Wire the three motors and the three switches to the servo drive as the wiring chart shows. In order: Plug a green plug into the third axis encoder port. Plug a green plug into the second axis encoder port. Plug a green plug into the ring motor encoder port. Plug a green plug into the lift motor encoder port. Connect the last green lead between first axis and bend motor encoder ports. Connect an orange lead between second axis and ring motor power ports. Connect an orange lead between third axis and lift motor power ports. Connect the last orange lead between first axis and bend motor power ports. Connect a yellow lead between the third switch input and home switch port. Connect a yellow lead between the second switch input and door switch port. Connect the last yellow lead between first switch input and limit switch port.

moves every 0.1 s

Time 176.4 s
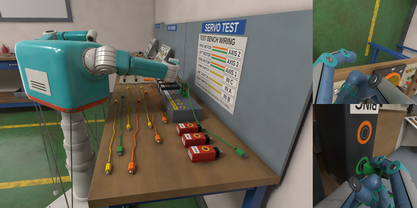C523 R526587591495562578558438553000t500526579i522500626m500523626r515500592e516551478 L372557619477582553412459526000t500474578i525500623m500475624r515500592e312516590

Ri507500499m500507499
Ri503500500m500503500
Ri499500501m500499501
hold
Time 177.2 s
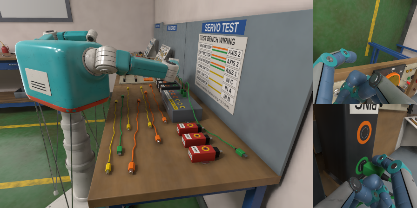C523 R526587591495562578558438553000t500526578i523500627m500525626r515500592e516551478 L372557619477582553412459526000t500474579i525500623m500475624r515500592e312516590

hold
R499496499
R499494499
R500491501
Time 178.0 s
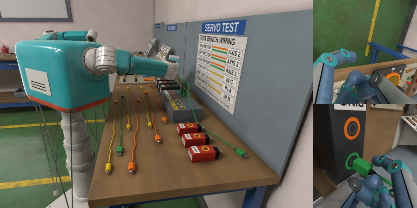C523 R526582592495562578558438553000t500526578i523500626m500524626r515500592e516549479 L372557619477582553412459526000t500474579i525500623m500475624r515500592e312516590

R500494502i506500499m500503499
Ri504500498m500502498
Ri501500498
Ri499500498
hold
Ri492500500m500492500
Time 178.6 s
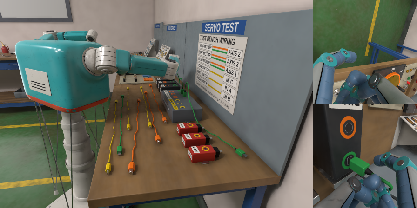C523 R526581593495562578558438553000t500526579i526500623m500526623r515500592e516548480 L372557619477582553412459526000t500474579i525500623m500475624r515500592e312516590

Ri494500501m500494501
Ri494500501m500494501
Ri492500500m500492500
Ri491500499m500491499
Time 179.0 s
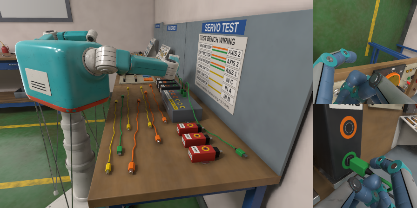C523 R526582593495562578558438553000t500526578i518500624m500518624r515500592e516548480 L372557619477582553412459526000t500474579i525500623m500475624r515500592e312516590

Ri490500498m500490498
Ri490500496m500489496
Ri489500496m500489496
Ri489500495m500488495
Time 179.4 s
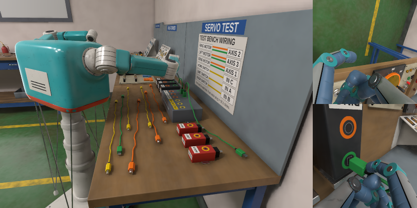C523 R526581593495562578558438553000t500526578i511500623m500514624r515500592e516548480 L372557619477582553412459526000t500474578i525500623m500475624r515500592e312516590

Ri489500495m500488495
Rm500488494
hold
hold
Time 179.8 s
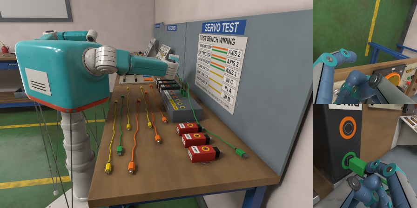C523 R526581593495562578558438553000t500525579i511500623m500513623r515500592e516548480 L372557619477582553412459526000t500474579i525500623m500475624r515500592e312516590

hold
R501500499
R501501499
hold
R501502499
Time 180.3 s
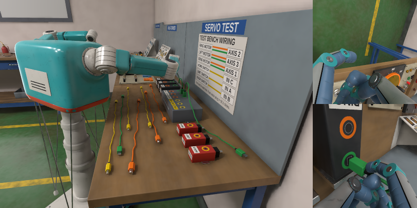C523 R526581593495562578558438553000t500525579i511500623m500513623r515500593e516548480 L372557619477582553412459526000t500474578i525500623m500475624r515500592e312516590

R501503499
hold
R501504499499500500500
R500505499
hold
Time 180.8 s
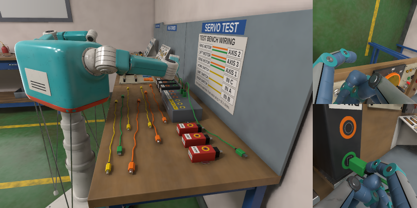C523 R526582593495562579558438553000t500525579i511500623m500513623r515500592e516548480 L372557618477582553412459526000t500474579i525500623m500475624r515500592e312516590

R501505499
R501506499
R501507498
R500507498
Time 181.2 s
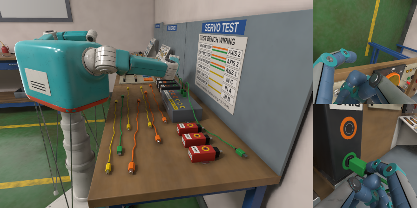C523 R526582593495561579558438553000t500525579i512500623m500513623r514500593e515549480 L372557618477582553412459526000t500474579i525500623m500475624r515500592e312516590

R501507499
R501508499
hold
R501509499
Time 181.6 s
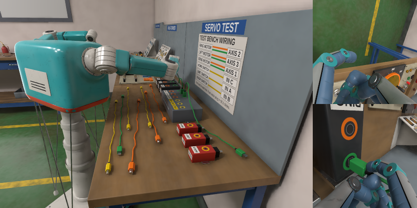C523 R526582593495561579558437552000t500526579i512500623m500513623r515500593e515549480 L372557618477582553412459526000t500474579i525500623m500475624r515500592e312516590

R501509499
R501510498
hold
R501509499
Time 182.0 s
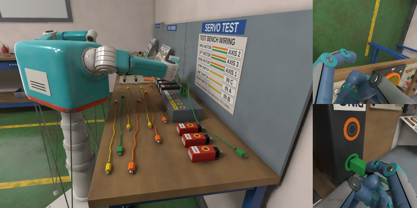C523 R526583593495561579558437553000t500525579i512500624m500513623r515500593e515550479 L372557618477582553412459526000t500474579i525500623m500475624r515500592e312516590

hold
R501508499
R501509499
hold
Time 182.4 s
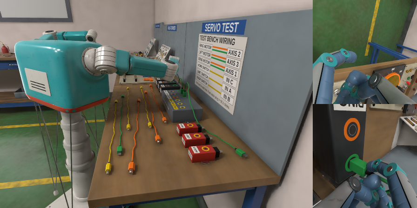C523 R526583593495561579558437552000t500526579i512500624m500513623r515500593e515550480 L372557618477582553412459526000t500474578i525500623m500475624r515500592e312516590

R501510499
hold
R501500500499500500500
hold
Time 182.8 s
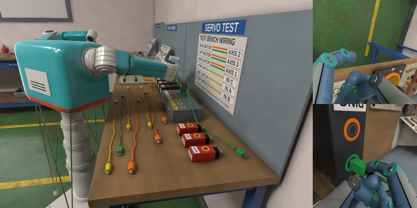C523 R526583593494561579558438553000t500525579i512500623m500512623r515500592e515550479 L372557619477582553412459526000t500474579i525500623m500475624r515500592e312516590

R501500500
hold
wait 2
R501500499499501500500i506500500m500506500
hold
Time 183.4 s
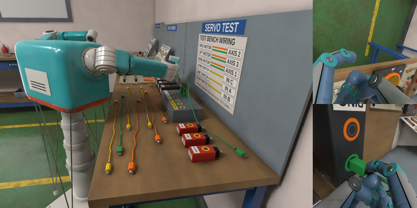C523 R526583593494562579558438553000t500526579i513500623m500513623r515500593e515550480 L372557619477582553412459526000t500474578i525500623m500475624r515500592e312516590

R501500499499500499500i506500499m500506499
Ri506500499m500506499
Ri506500499m500508500
Ri508500500m500507501
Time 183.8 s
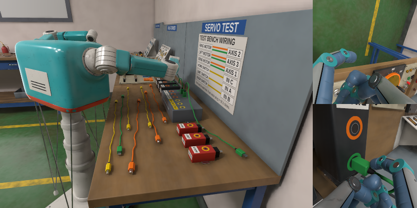C523 R526584593495562578558438553000t500526579i520500622m500521622r515500592e515549480 L372557619477582553412459526000t500474579i525500623m500475624r515500592e312516590

Ri507500501m500505501
Ri504500501m500503501
hold
hold
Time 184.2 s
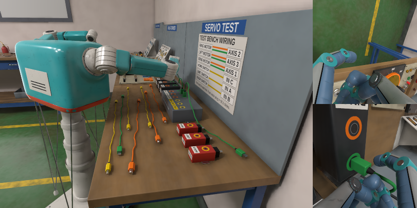C523 R526584593495562578558438553000t500526578i526500623m500526623r515500592e515549480 L372557619477582553412459526000t500474579i525500623m500475624r515500592e312516590

R499496494m500501500
R499493488501500500500
R498487478501500501500
R496481470501499501500
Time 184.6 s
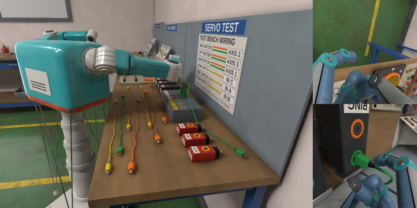C523 R526580586494562579558438553000t500526579i526500623m500526623r515500592e519549474 L372557619477582553412459526000t500474579i525500623m500475624r515500592e312516590

R494474465
R492469462
R492467461499500500500
R494470459497500500500
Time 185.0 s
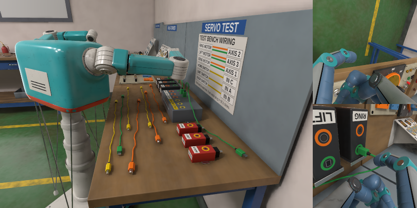C523 R523567569495562578558438553000t500526578i526500623m500526623r515500592e525542457 L372557619477582553412459526000t500474579i525500623m500475624r515500592e312516590

R498475457493499499500e508473466
R501480454490499498500
R502484452489499498500
R503485452489499498500
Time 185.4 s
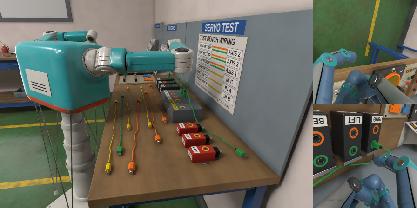C523 R524560549496573569555444562000t500526579i526500623m500526623r515500592e528531442 L372557619477582553412459526000t500474578i525500623m500475624r515500592e312516590

R504485453488499498500
R503485454488499498500
R503485454488499498500
R504486455489499498500
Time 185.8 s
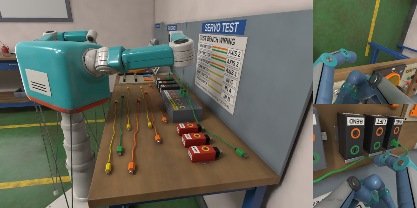C523 R526555528498584555553454572000t500526579i526500623m500526623r515500592e526522429 L372557619477582553412459526000t500474579i525500623m500475624r515500592e312516590

R503486454489499498500
R503486453488500498500
R506489452487500498500
R509494453487499498500
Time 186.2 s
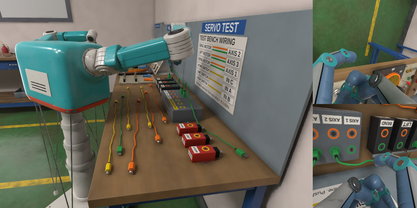C523 R528550507501592539551466579000t500526578i526500623m500526623r515500592e521513416 L372557619477582553412459526000t500474579i525500623m500475624r515500592e312516590

R511499454487499498500
R513502453486499497500
R516504452486500497500
R517505452487500497500
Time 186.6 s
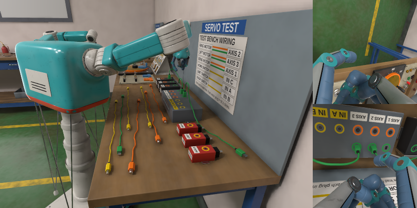C523 R535552486505598520549480585000t500526579i526500623m500526623r515500592e515506407 L372557619477582553412459526000t500474579i525500623m500475624r515500592e312516590

R517505452486499497500
R516504454486499498500
R516505454486500498500
R516505454486500497500
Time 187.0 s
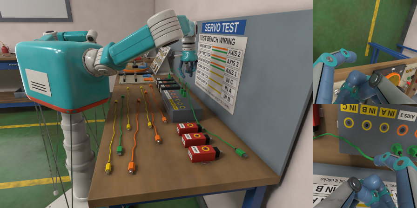C523 R543555465509600499548497588000t500526578i526500623m500526623r515500592e508501400 L372557619477582553412459526000t500474579i525500623m500475624r515500592e312516590

R516505454486499497500
R515505455487499497500
R516505455487499497500
R517504455486500497500
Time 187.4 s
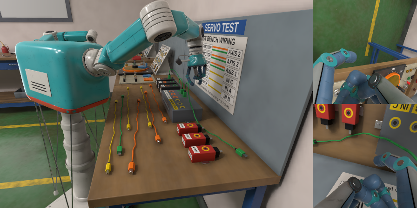C523 R550558445513597479547512588000t500526579i526500623m500526623r515500592e503496397 L372557619477582553412459526000t500474578i525500623m500475624r515500592e312516590

R516503454486500497500
R516504455487499497500
R517509457488499497500
R519515458488500497500
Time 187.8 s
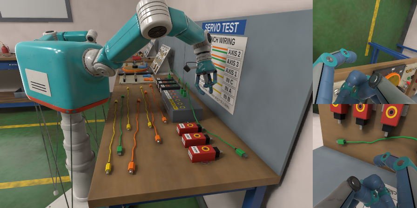C523 R558562425518590461547527584000t500526579i526500623m500526623r515500592e500493396 L372557619477582553412459526000t500474579i525500623m500475624r515500592e312516590

R521519460489500498500
R522521462490499498500
R522520461491499498500
R522519461491500498500
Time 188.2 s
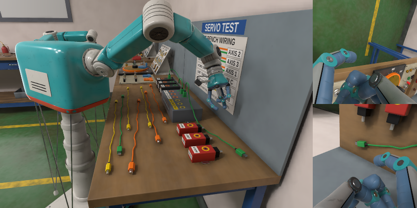C523 R568571407520583448547538579000t500526578i526500623m500526623r515500592e503495398 L372557619477582553412459526000t500474579i525500623m500475624r515500592e312516590

R523520461491500498500
R522521463491499498500
R519524465492499498500
R516527469493499498500
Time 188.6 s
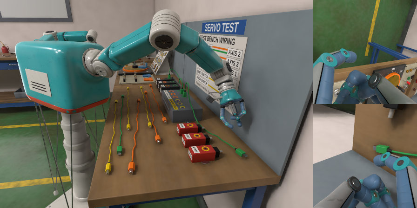C523 R578582391522575438548547574000t500526579i526500623m500526623r515500592e508502400 L372557619477582553412459526000t500474579i525500623m500475624r515500592e312516590

R512530476
R507530483499500499500
R503522490
R501514494
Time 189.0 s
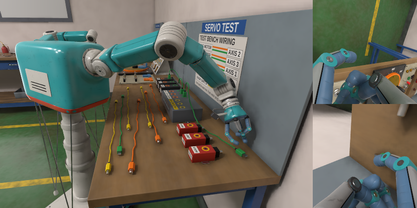C523 R581594385523574436548548573000t500526578i526500623m500526623r515500592e513510401 L372557619477582553412459526000t500474579i525500623m500475624r515500592e312516590

R500506497
hold
hold
R500498500
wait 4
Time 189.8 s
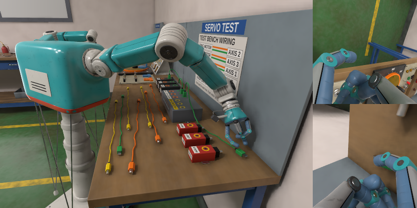C523 R581595384523574436548548573000t500526579i526500623m500526623r515500592e514511402 L372557619477582553412459526000t500474579i525500623m500475624r515500592e312516590

R499500500
R499502499
R499504499
R500505499
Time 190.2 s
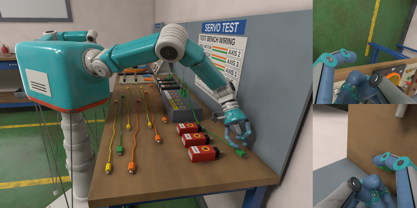C523 R581596384523574436548548573000t500526578i526500623m500526623r515500592e514511402 L372557619477582553412459526000t500474579i525500623m500475624r515500592e312516590

R500505500499499500500
R500504500
R499504499
R499504499
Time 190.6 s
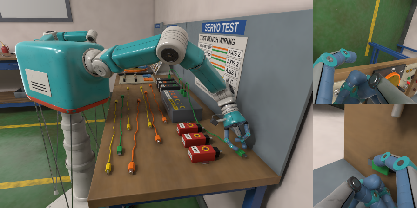C523 R581599384524573436548549573000t500526579i526500623m500526623r515500592e515513402 L372557619477582553412459526000t500474579i525500623m500475624r515500592e312516590

R500504499
R500504499
R499504499
R500503500500499499500
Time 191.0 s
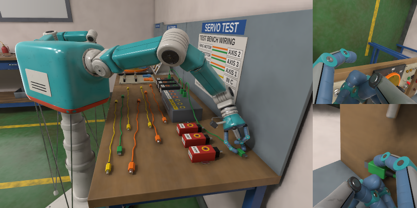C523 R581601384524573436548549573000t500526578i526500623m500526623r515500592e515515402 L372557619477582553412459526000t500474579i525500623m500475624r515500592e312516590

hold
R500500499500500500500
R500500499
hold
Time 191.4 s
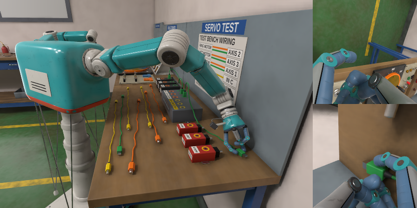C523 R581602384525573436547548574000t500526579i526500623m500526623r515500592e516515402 L372557619477582553412459526000t500474578i525500623m500475624r515500592e312516590

R499500500
hold
R500500499
R500500499
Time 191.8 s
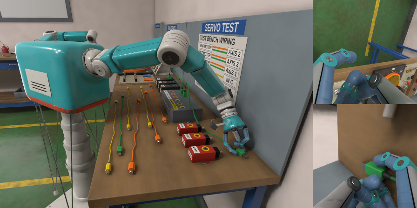C523 R581603384525573436547548574000t500526579i526500623m500526623r515500592e516516403 L372557619477582553412459526000t500474579i525500623m500475624r515500592e312516590

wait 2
R499499500
R499500499
R500500499
Ri501500500
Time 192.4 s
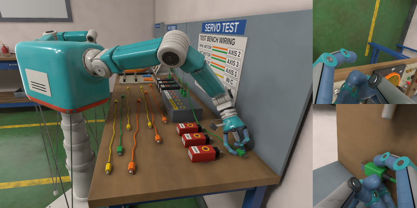C523 R581603384525573436547548573000t500526579i526500623m500526623r515500592e516516403 L372557619477582553412459526000t500474578i525500623m500475624r515500592e312516590

hold
Ri502500500m500501501
Ri503500501m500502501
hold
Ri504500502m500503502
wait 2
R500499499
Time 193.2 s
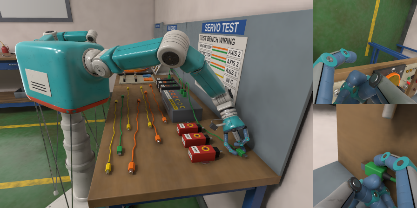C523 R581603384525573436547548574000t500526578i527500624m500526624r515500592e516516403 L372557619477582553412459526000t500474579i525500623m500475624r515500592e312516590

hold
R500499499
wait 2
Ri493500501m500494501
Ri494500501
